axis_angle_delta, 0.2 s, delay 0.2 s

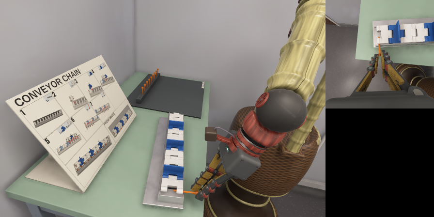R 289 573 58, 36 9 -93, 22 -97 0, 8. Camera 310 915 485, 24 -83 -51, -95 -32 6

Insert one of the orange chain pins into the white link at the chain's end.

position: 1.0 0.2 0.0; rotation: 0.46 -0.73 0.51 0.1; gripper: 0.0
